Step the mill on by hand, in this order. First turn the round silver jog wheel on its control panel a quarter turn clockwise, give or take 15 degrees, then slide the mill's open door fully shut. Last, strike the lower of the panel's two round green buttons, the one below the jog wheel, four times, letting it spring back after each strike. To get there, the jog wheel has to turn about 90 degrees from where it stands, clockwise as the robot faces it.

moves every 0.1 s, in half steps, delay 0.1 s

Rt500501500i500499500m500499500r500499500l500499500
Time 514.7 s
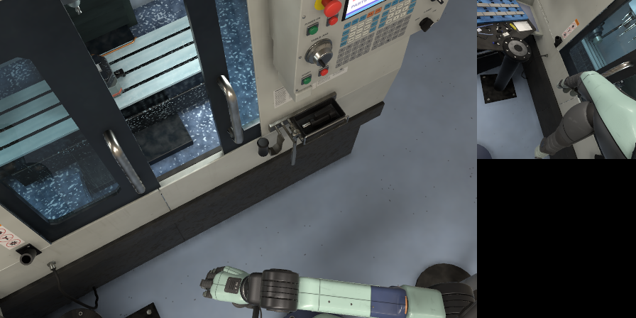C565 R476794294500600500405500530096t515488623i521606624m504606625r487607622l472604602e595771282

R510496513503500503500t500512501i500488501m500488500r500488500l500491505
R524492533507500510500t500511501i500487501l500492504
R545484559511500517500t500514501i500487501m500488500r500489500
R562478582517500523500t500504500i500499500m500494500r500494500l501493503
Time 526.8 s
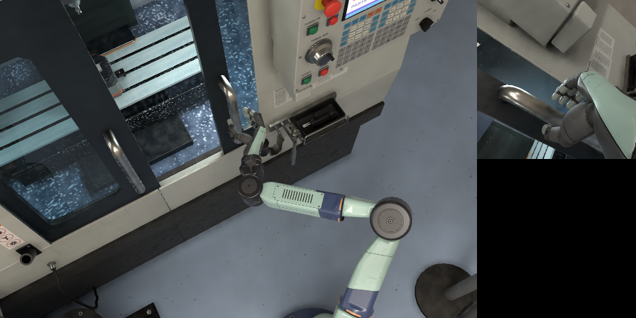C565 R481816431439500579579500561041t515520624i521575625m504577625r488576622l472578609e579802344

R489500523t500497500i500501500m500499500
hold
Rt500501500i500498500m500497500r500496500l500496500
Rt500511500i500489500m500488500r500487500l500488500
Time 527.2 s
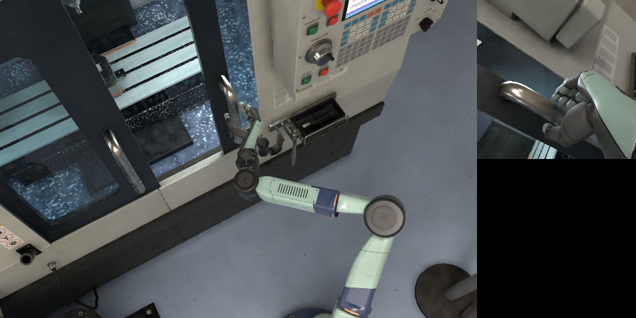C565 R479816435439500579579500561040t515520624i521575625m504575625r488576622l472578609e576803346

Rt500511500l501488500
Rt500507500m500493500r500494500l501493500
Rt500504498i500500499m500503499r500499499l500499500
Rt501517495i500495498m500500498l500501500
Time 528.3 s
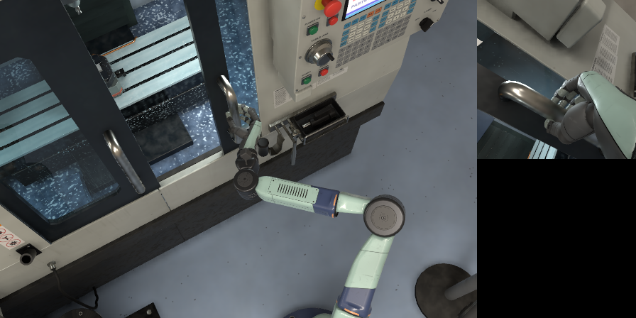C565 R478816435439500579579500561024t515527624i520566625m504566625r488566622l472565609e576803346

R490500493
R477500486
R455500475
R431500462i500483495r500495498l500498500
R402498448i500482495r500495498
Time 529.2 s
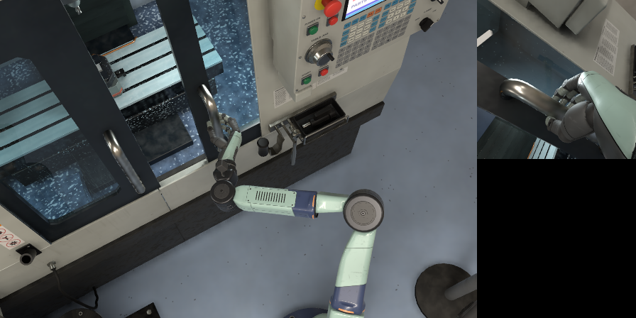C565 R459816425440501580580499560024t516532623i521570626m504570626r488571622l472568610e559803350

R373498432
R373498432
R374498433
R381498438
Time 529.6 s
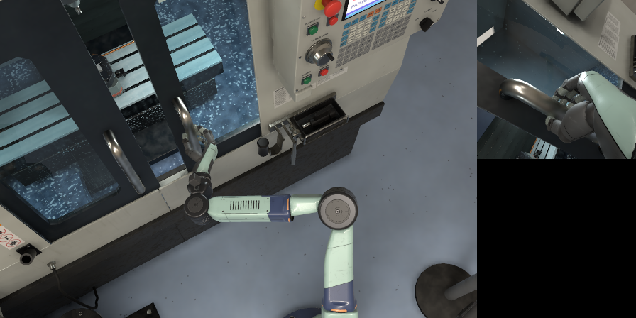C565 R441816415440501580580499560024t516532623i521570626m504570626r488571622l472568610e542804352

R393498443
R411500453
R431500465
R449500475
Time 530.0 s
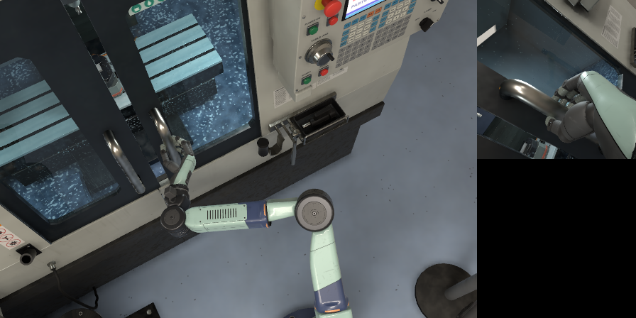C565 R427816408440501580580500560024t516531623i521570626m504570625r488570622l472568610e529806352

R463498480
R472498486
R473498487
R473498487
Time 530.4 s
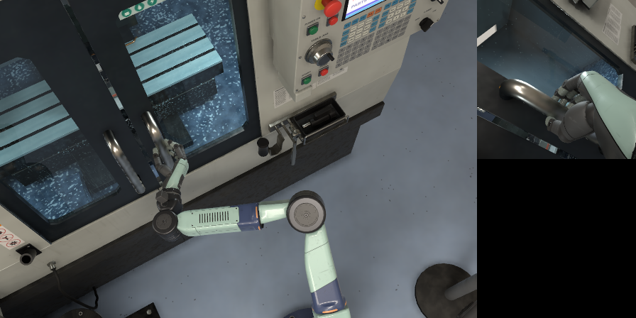C565 R423816406440501580580500560024t516531623i521570626m504570625r488570622l472568610e525807351

R473498487
R475500489
R475500489
hold
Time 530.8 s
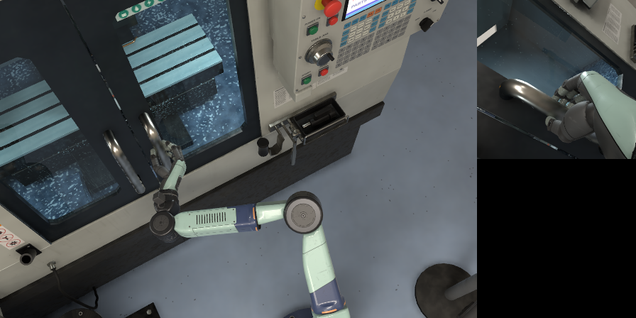C565 R422816405441501580580499559024t516532623i521570626m504570626r488571622l472568610e524807351

hold
R477498489
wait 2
R492498497t501512496i500490498m500494498r500497499l500498500
R504498504t500499500i500499500m500499500r500499500l500499500
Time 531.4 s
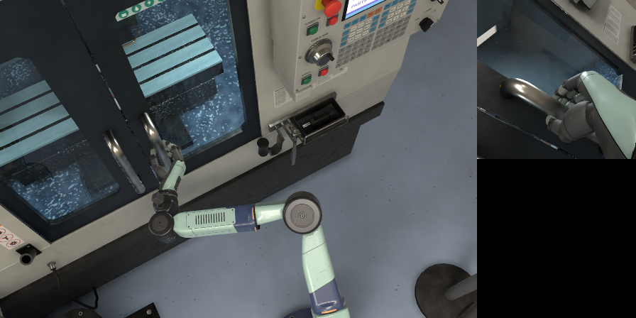C565 R422816405441501581581499559024t516533623i521572626m504572626r488572622l472569610e524807351

R507498504t500498500i500502500m500502500r500502500l500502500
Rt500496500i500504500m500504500r500504500l500504500
Rt500493500i500505500m500506500r500505500l500508500
Rt500491501i500501500m500501500r500501500l500506499
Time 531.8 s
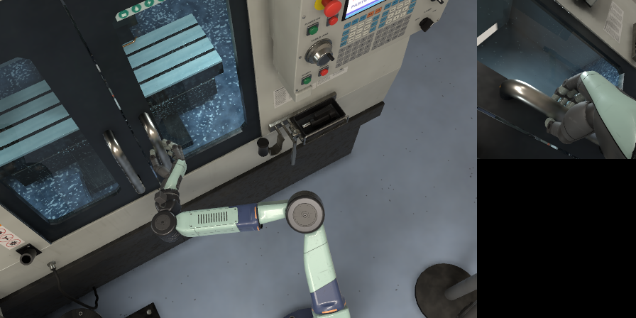C565 R422816406439500579579500561033t515527623i521575626m503575626r488575622l472573610e525807351

Rt500492501i500498500m500498500
R503500497t500491501i500502500m500502500r500503499l500505499
R511500483
R524500462
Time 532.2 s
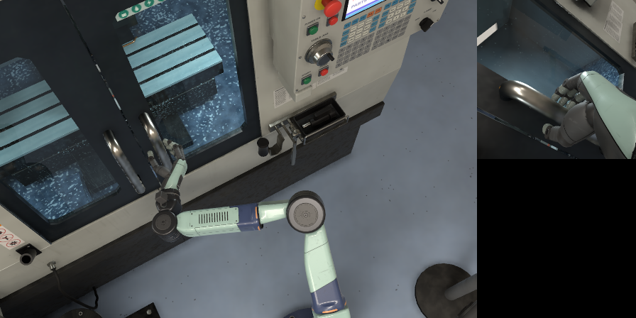C565 R423816405439500579579500561045t515517624i521577626m503577626r488578621l472580609e526807351

R544500434m501501499r500501500
R561500414
R585494415
R602486432
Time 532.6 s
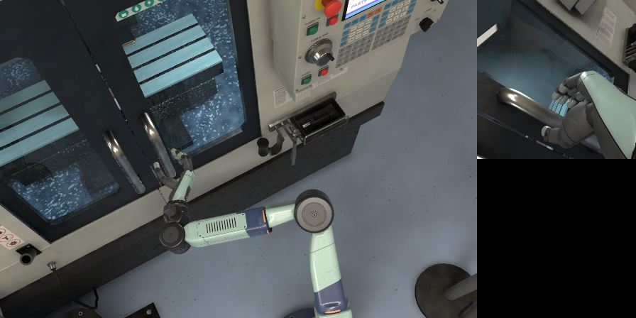C565 R432815393439500579579500561048t515515624i521578626m504578625r487579621l473581609e533802350

R619478472
R624470509
R627466537500502500500
R627464548t500506500i500493499m500495500r500494500l500492500
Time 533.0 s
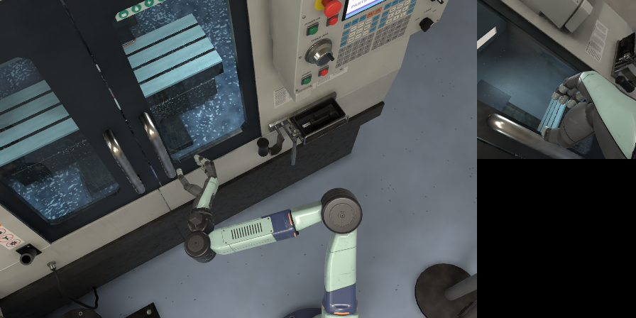C565 R451811391439500579579500561048t515515624i521578626m504578625r487579621l473581609e552797347

R627464551501504499500t500512500i500487499m500489500r500488500l500486500
R627464554501506499500t500512500i500487499m500489500r500488500l500487500e624492460
R626464552500508500500t500511500i500488500m500488500r500488500l500487500e617498459
R626464555500510500500t500510500i500490500m500488500r500489500l500495500e612502456
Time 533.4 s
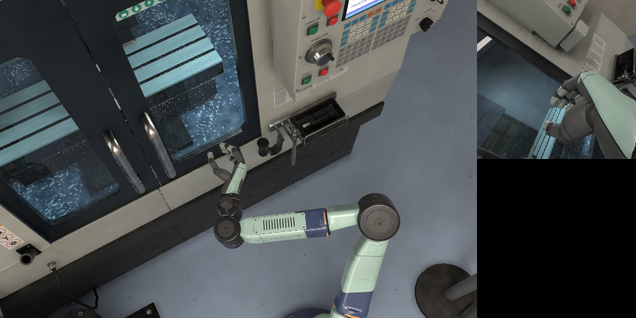C565 R472805400441500581581500559023t515528624i521564625m504566625r487566622l472566609e573795341

R626464552500510500500t500509500i500496500m500495500r500495500l500495500e606504451
R627464554500508500500t500503500i500497500m500495500r500496500l500497500e603508448
R626462552501508501500m500499500e598512445
R626462552501508501500t500504498i500496499m500498499e592514445
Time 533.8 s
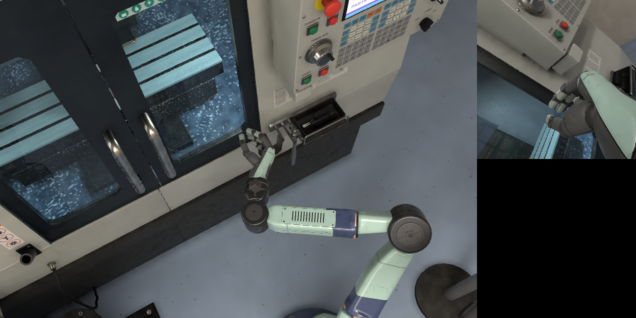C565 R490800407445501583583500555009t515535625i521559625m504559625r487559622l472561609e586795335

R624462554500508500500t500501500i500499500m499500500e583516445
R626464555500508500500t500505499i500498500m500499500e578518445
R624464554500508500500t500507498i500497499m500498500e571520446
R626464552500508500500t501511497i500495498m500497499e565520449
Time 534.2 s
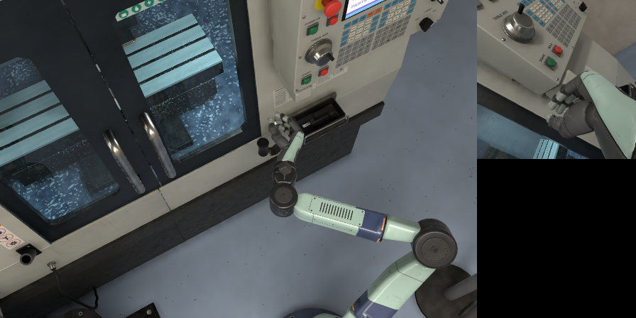C565 R513793417449500586586500551002t515539623i521556625m504557625r487558622l472560609e604798323

R622464551500508500500t500497501i500502500m500500501e557520452
R616466548500508500500e548518458
R595472538m500501501
R572480530500506500500i500501501
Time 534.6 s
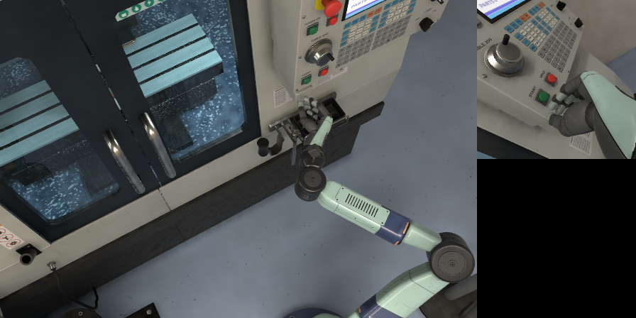C565 R532788425452501588588500548005t515537624i521557625m504557626r487558622l472560609e612802316

R542488517
hold
hold
hold
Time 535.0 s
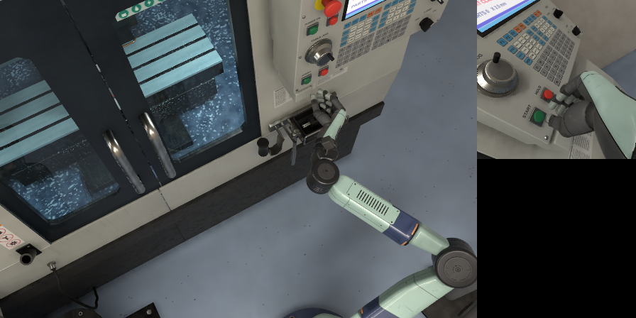C565 R538786427454501589589500546006t515536624i521557626m504557626r487558622l472560609e614802314

hold
Ri500501500
Rt514505500i500509502m500506502r500501500
Rt537521491i503545499m499525506r499515504l498505501
Rt547537476i504564488m499560500r497540503l492523500
Rt535549462i505571470m500580482r495572486l488544491
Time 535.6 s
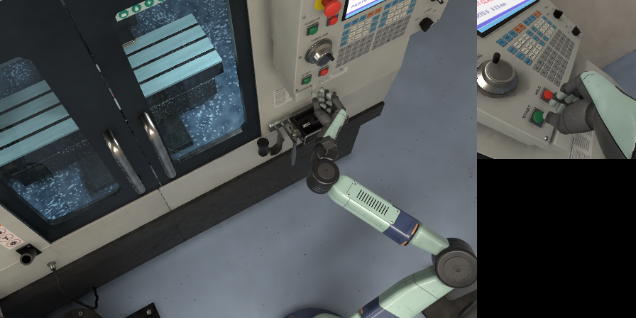C565 R538786427454501589589500546012t531541624i522571628m504565629r487562623l472561609e614802314

Rt506550457m501569471r496568474l490549482
Rt492533471r498544474l493535481
Rt492515487i500503497m501509492r500511491l498517488
Rt496501500i497492508m500494505r501500500l500507493
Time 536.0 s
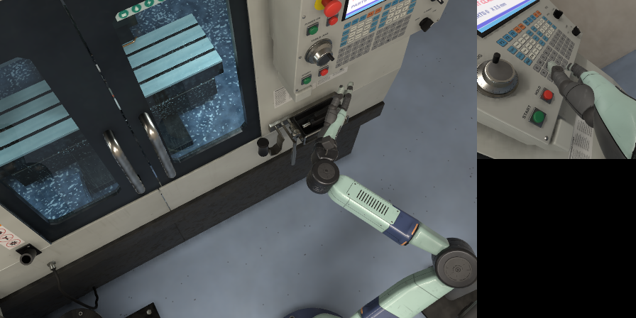C565 R538786427454501589589500546032t562598578i527641600m504650606r482639604l460613595e614802314

Rt498486510i491462526m499457521r501477515l501496503
Rt489471513i491430527m500412505r504428512l507460514
Rt477459508i495420516m502406469r507406478l515427496
Rt468456495i499442501m503438449r506428451l516430468
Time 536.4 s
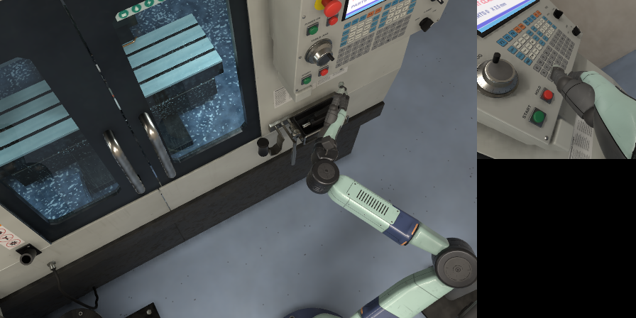C565 R538786427454501589589500546000t551583588i517591628m503583623r485591620l464595602e614802314

Rt477470493i500472496r504471453l506460461
Rt487485494i500492498l504490472
Rt492495497i499500500r500500493l504500490
R499500504t496498498i500498499m500500499l501500495
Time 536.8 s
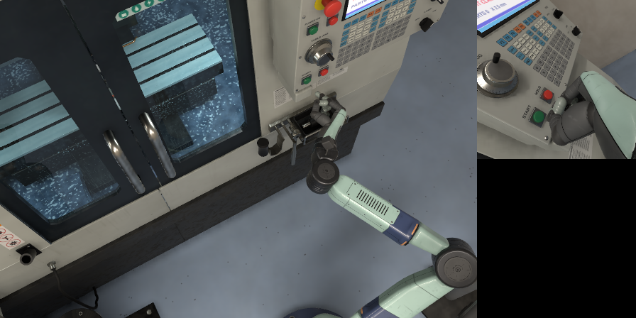C565 R538786427454501589589500546000t524546582i517550625m506543575r490540568l476538563e614802314

R489500520
R477500540t499499499
R469500557i500499500
R467500561i500500501
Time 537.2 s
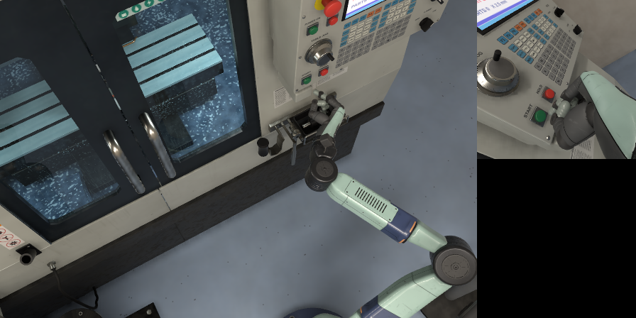C565 R536786431454501589589500546000t522544581i517548624m506543574r490540566l478538560e610802319

R475500545i500499500
R487500521i500499500
R503500489i500501500e508506494
R511500469i500502501
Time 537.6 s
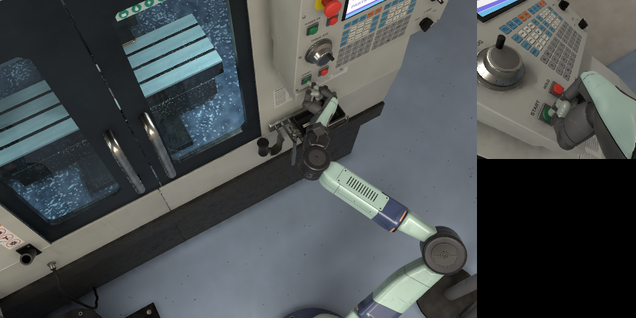C565 R533786437454500589589500546000t521544580i517546624m506543574r490540566l478538560e608802322

R516500467i500502501
R510500482
R493500513
R482500535
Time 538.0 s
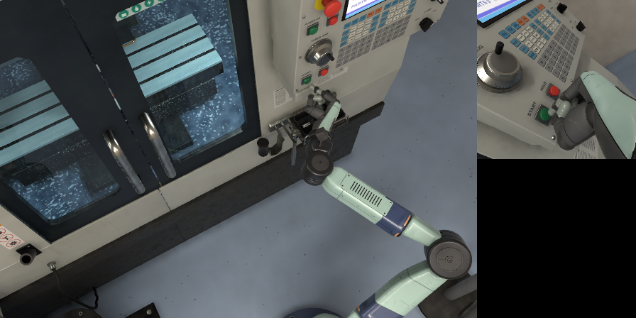C565 R535786433454500589589500546000t521544580i517548625m506543574r490540566l478538560e610802320

R480500537
R490500518
R503500489i499501500
R511500469i499502501
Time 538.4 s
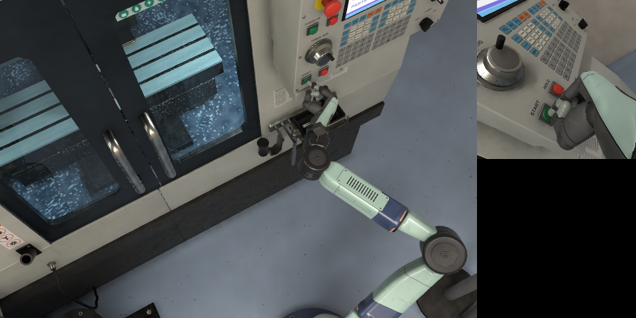C565 R533786437454500589589500546000t521544580i518546624m506543574r490540566l478538560e607802323

R514500469
R510500482
R493500513
R482500535
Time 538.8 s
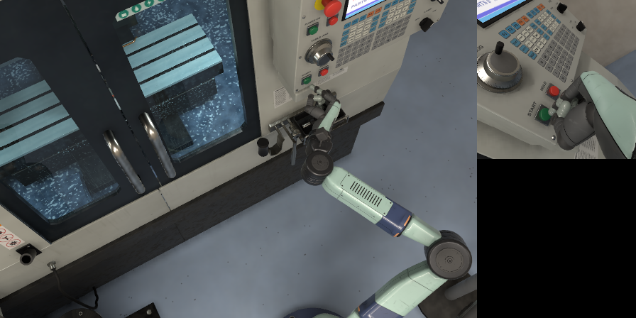C565 R535786433454501589589500546000t521544580i517548625m506543574r490540566l478538560e609802320

R480500537
R490500518
R503500489i500501500
R510500470i500502501e521504479
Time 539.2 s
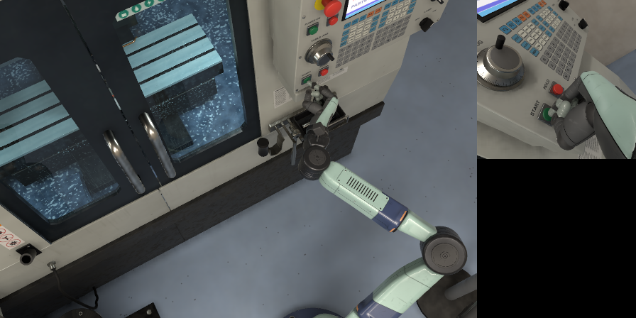C565 R533786437454500589589500546000t521544580i518546624m506543574r490540566l478538560e608801322

R513500467i500502501
R510500482i500501500
R494500511
R482500535
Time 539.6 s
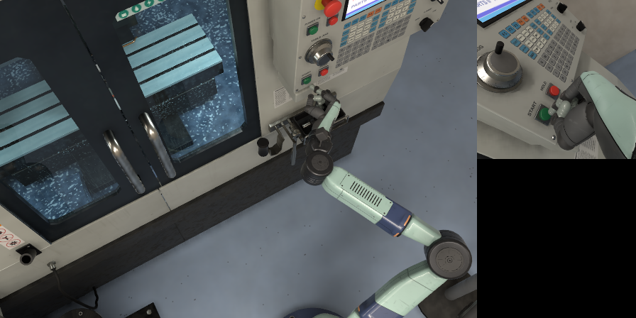C565 R535786433454501589589500546000t521544580i518547624m506543574r490540566l478538560e610802320

R480500537
R490500518
R504500487i499502501
R514500469
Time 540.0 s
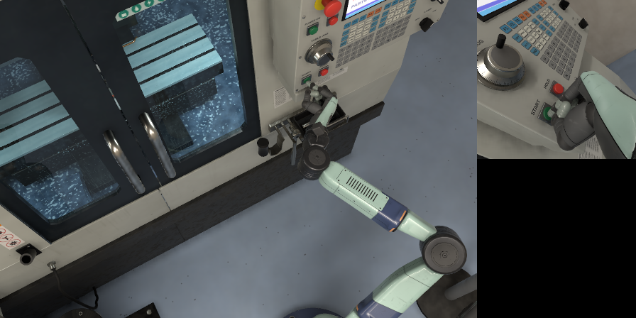C565 R533786437454500589589500546000t521544580i518545623m506543574r490540566l478538560e608802322

R516500467i499503501
Ri499503501
Ri500501500
hold
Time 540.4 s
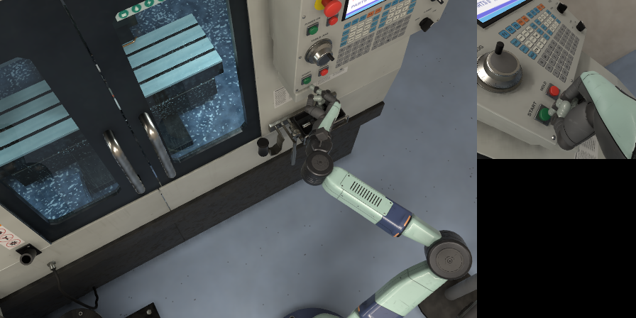C565 R535786433454501589589500546000t521544580i517548625m506543574r490540566l478538560e610801319

hold
Ri500499500
R507500490i500500501
R514500475
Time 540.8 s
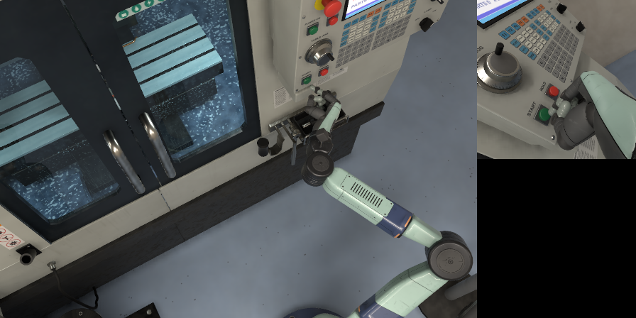C565 R535786433454501589589500546000t521544580i517548625m506543574r490540566l478538560e610801319

R525500452
R535500431e544506442
R545500418
R547500414
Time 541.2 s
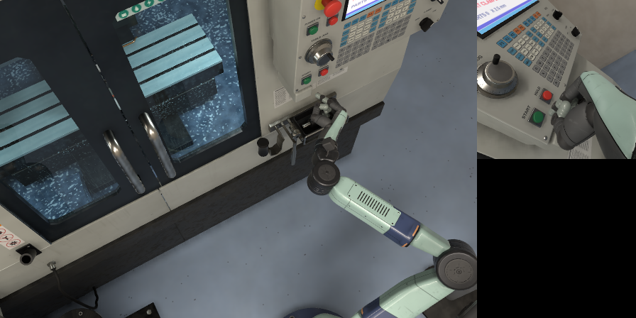C565 R540786423454500589589500546000t521544580i518547624m506543574r490540566l478538560e616802310

R541500419
R534500432
R525500452
hold
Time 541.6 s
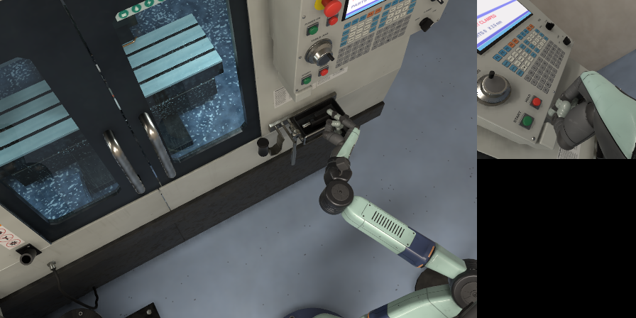C565 R546786411454500589589500546000t521544580i518547624m506543574r490540566l478538560e622803299

hold
hold
hold
hold
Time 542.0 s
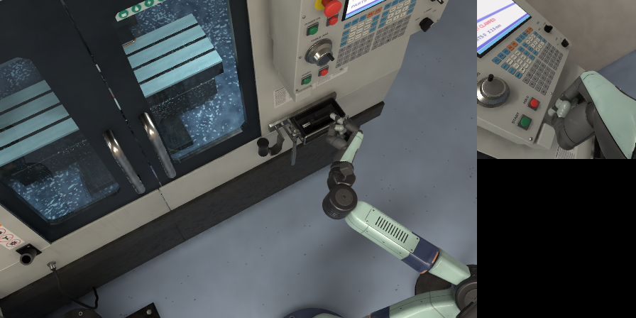C565 R547786410454501589589500546000t521544580i518547624m506543574r490540566l478538560e623803297

hold
hold
hold
hold
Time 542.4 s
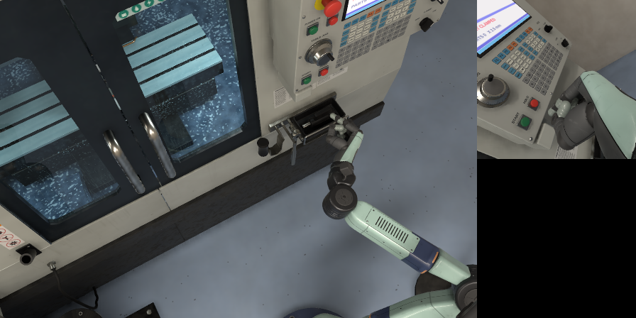C565 R547786410454501589589500546000t521544580i518547624m506543574r490540566l478538560e623803297

hold
hold
hold
hold
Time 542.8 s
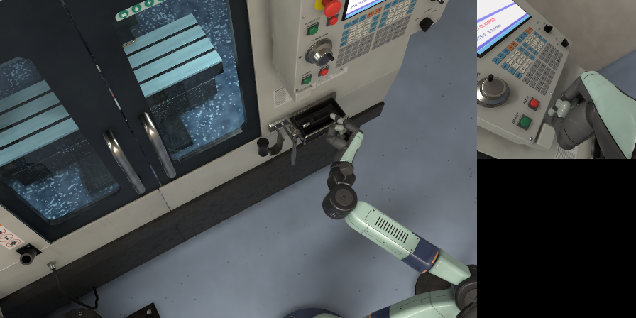C565 R547786410454501589589500546000t521544580i518547624m506543574r490540566l478538560e623803297

done
